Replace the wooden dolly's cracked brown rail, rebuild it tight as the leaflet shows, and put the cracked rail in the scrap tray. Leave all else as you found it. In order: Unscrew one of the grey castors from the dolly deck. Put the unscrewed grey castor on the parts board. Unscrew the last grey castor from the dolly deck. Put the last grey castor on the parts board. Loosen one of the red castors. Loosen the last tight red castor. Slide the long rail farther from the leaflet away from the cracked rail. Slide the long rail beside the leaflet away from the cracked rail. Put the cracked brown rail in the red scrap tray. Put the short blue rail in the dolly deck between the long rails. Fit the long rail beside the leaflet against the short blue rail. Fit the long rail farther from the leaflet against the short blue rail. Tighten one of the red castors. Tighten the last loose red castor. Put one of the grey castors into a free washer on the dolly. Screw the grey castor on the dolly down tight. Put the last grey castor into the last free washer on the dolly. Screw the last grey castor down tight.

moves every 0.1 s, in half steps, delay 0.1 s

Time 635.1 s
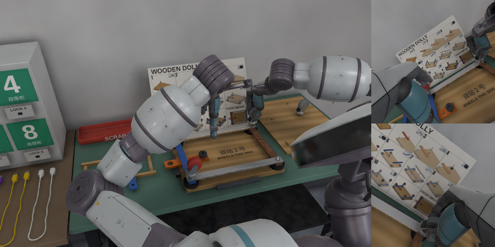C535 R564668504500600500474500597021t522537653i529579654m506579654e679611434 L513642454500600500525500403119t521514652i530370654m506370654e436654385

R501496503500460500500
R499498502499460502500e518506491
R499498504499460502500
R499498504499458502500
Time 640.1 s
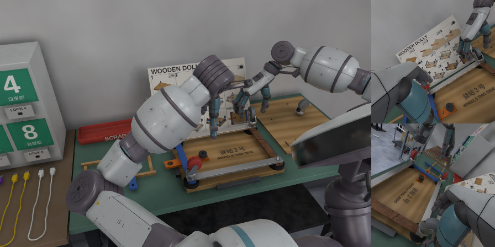C535 R561665505500600500403500475076t521510653i530606654m505606654e667624441 L513642453500600500525500403119t521514652i530370654m506370654e436654385

R477486507
R476492511
R476496511e474492509
R476500511
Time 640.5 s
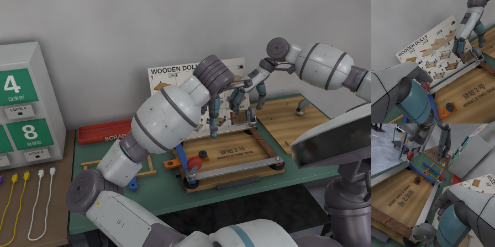C535 R557663507500600500403500475076t521510653i530606654m505606654e661623443 L513642453500600500525500403119t521514652i530370654m506370654e436653385

R474498511
R471502506
R470500503
R470502497
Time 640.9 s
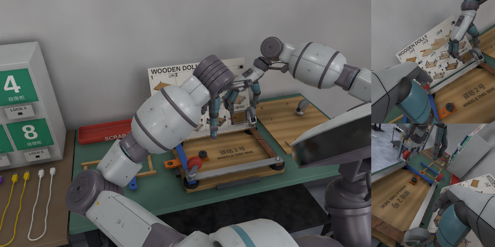C535 R552663509500600500403500475077t522509653i530606654m505606654e657622444 L513642454500600500525500403119t521514652i530370654m506370654e436653385

R471502491
R473502485t500502501e491494501
R476500482t500502501
R482498478
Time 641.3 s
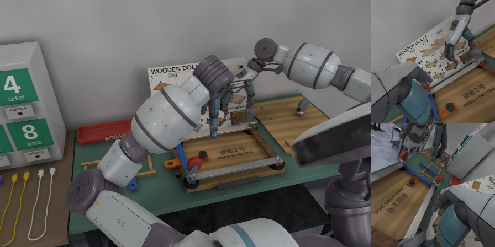C535 R546663506500600500403500475078t521508653i530606654m505606654e654621445 L513642454500600500525500403119t521514652i530370654m506370654e436653384

R487500475t501503500
R491498474t501503500
R494498471
R503500470
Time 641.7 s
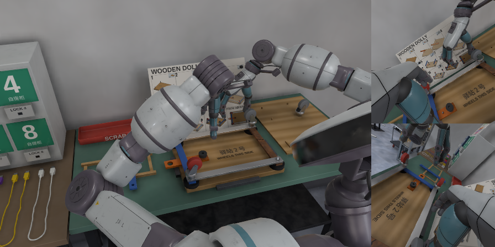C535 R543663502500600500403500475076t520510653i530606654m505606654e655622445 L513642454500600500525500403119t521514652i530370654m506370654e436653384

R510500469t502501500
R515500473t503500500e528496492
R517500478
R522500482t503498500
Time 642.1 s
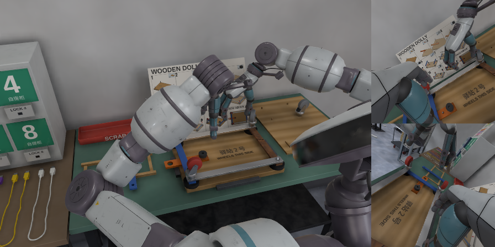C535 R545663496500600501403500475073t520512653i530606654m505606654e659622444 L513642453500600500525500403119t521514652i530370654m506370654e436653384

R526500485
R530500491t502497500
R530500497t501496500
R529502501
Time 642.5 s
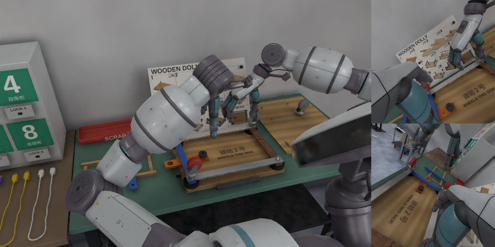C535 R550663493500600500403500475074t523512653i530606654m505606654e665622442 L513642453500600500525500403119t521514652i530370654m506370654e436653384

R528502505t500495500
R526500510t499496500e514496494
R524500516t499496500
R520500523t498497499
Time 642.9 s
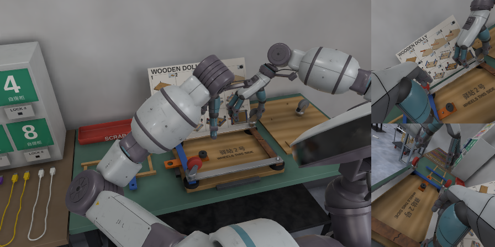C535 R557663495500600500403500475077t523509654i530606654m505606654e670622440 L513642453500600500525500403119t521514652i530370654m506370654e436653385

R517500526
R510498528
R506498527t497499500
R499500529
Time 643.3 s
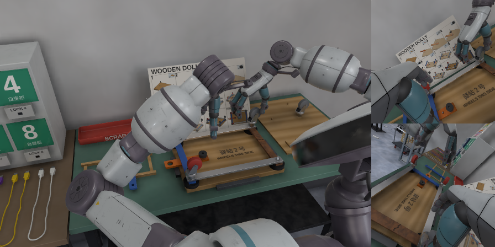C535 R559663500500600500403500475078t523507653i530606654m505606654e668623440 L513642453500600500525500403119t521514652i530370654m506370654e436653385

R495500530t497501500
R487500527t497502500
R484500524e474492511
R479500521t498503500
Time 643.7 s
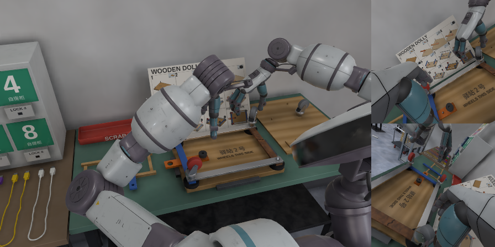C535 R558663505500600500403500475079t521507653i530606654m505606654e664623442 L513642453500600500525500403119t521514652i530370654m506370654e436653385

R478498518
R473500513
R470502508t500503501
R470502501
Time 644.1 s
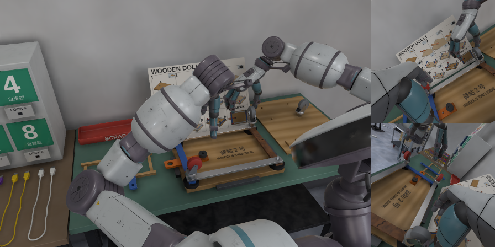C535 R553663509500600500403500475078t520508653i530606654m505606654e658622444 L513642453500600500525500403119t521514652i530370654m506370654e436654385

R472500495t501504501
R472502489
R475502486t501503500
R477500480e496494501
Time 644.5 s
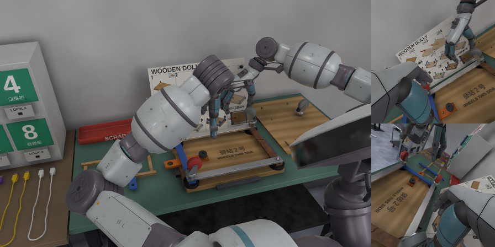C535 R547663507500600500403500475076t520510654i530606654m505606654e654622445 L513642454500600500525500403119t521514652i530370654m506370654e436654385

R480500477t502502499
R486498472
R494500473t502501500
R501500471
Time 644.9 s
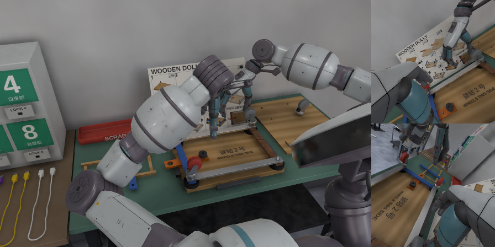C535 R543663502500600500403500475074t520512653i530606654m505606654e655622445 L513642453500600500525500403119t521514652i530370654m506370654e436653385

R505502470t502500500
R511502472t503499500
R517502474e528498492
R520500477t503498500
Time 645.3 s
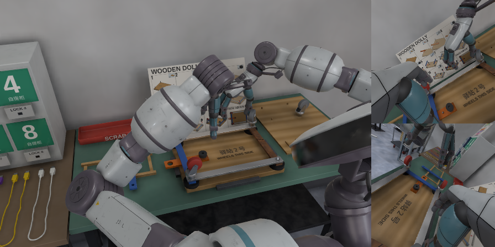C535 R545663496500600500403501475074t521512653i530606654m505606654e660622443 L513642453500600500525500403119t521514652i530370654m506370654e436653385

R520500481t502497500
R514500490
R508500496t501496500
hold
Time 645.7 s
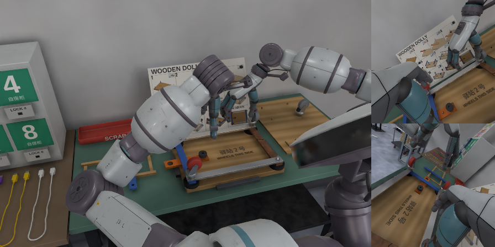C535 R548663494500600500403500475074t523512653i530606654m505606654e664622442 L513642453500600500525500403119t521514652i530370654m506370654e436653385

Rt500496500
hold
R506500500
R518498497t499496500
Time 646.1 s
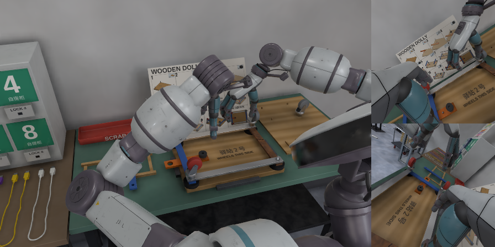C535 R548663494500600500403500475076t523510653i530606654m505606654e664622442 L513642453500600500525500403119t521514652i530370654m506370654e436653385

R528498496
R532500499
R530502505e519496491
R526502512t498497500
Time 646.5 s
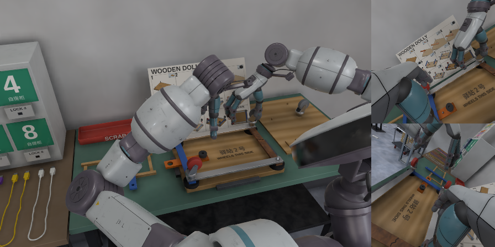C535 R554663493500600500403500475077t522509653i530606654m505606654e668622440 L513642453500600500525500403119t521514652i530370654m506370654e436653385

R522498517t498498500
R521502519
R518500524
R514502528t498500500
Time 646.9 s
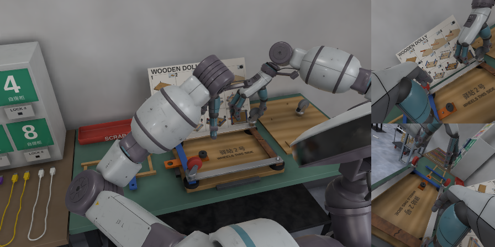C535 R558663497500600500403500475078t522508653i530606654m505606654e669622440 L513642453500600500525500403119t521514652i530370654m506370654e436653384

R508500530
R501498530
R494498527t498501500
R488498526
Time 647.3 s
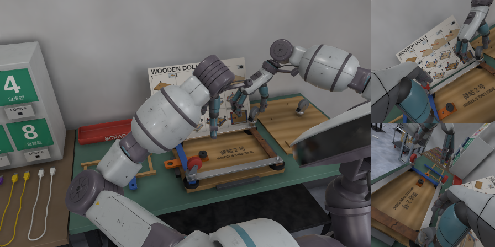C535 R559663502500600500403500475078t522508653i530606654m505606654e667623441 L513642453500600500525500403119t521514652i530370654m506370654e436653384

R484500524e471492512
R478498523
R476498518t498502499
R475500513
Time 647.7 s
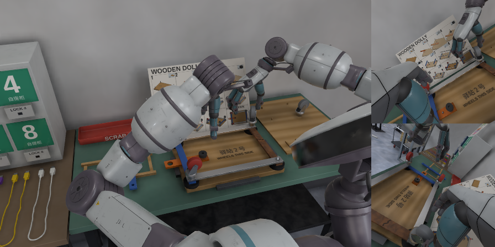C535 R555662508500600500403500475078t521508653i530606654m505606654e660622443 L513642454500600500525500403119t521514652i530370654m506370654e436653385

R472502508
R470502501t500503500
R470500495
R471500491
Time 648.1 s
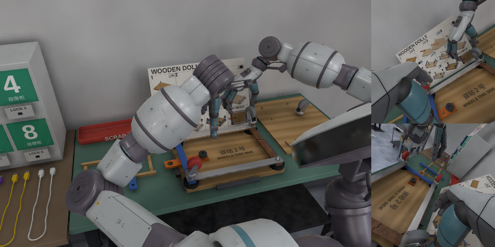C535 R550663508500600500403500475077t520509653i530606654m505606654e656622445 L513642454500600500525500403119t521514652i530370654m506370654e436653385

R475500486e491494503
R477498480t501503500
R482498476t502503501
R486498472
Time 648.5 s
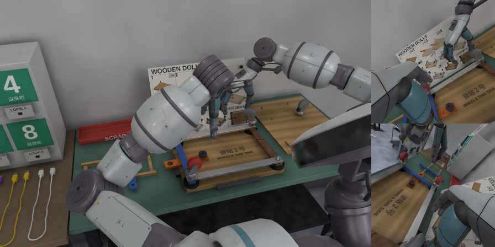C535 R545662505500600500403500475076t520510653i530606654m505606654e654621445 L513642454500600500525500403119t521514652i530370654m506370654e436653385

R492500472
R496500472t503502500
R505502472t503501500
R509502471t503500500e526498491
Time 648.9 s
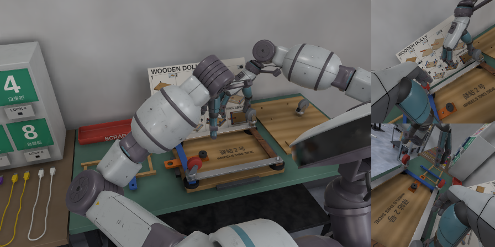C535 R544662499500600500403500475073t521513653i530606654m505606654e657622444 L513642454500600500525500403119t521514652i530370654m506370654e436653385

R515502473t503498500
R520500477
R524502482t502497500
R525500487
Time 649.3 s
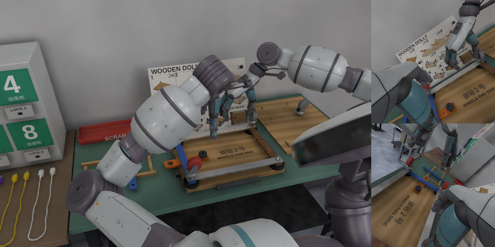C535 R547663494500600500403500475073t522512653i530606654m505606654e663621442 L513642453500600500525500403119t521514652i530370654m506370654e436653384

R528500492t501496500
R528500496
R531500501t500495500e521498492
R531500508t499496500
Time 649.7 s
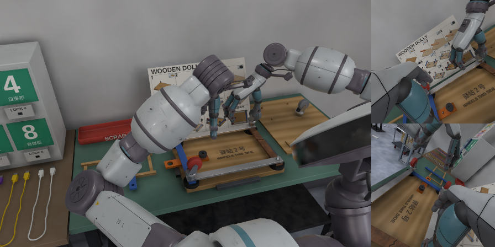C535 R553663493500600500403500475075t523511653i530606654m505606654e668622440 L513642453500600500525500403119t521514652i530370654m506370654e436653384

R527500515
R523500520t498497499
R520500523
R515500526
